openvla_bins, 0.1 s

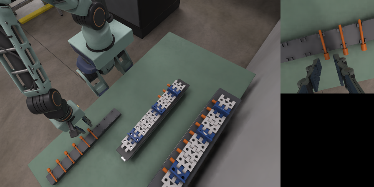R -253 153 671, 8 47 88, -65 69 -31, 30. Base. Camera 708, -8 -47 -88

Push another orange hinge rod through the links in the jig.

128 130 131 128 128 129 56 128 128 128
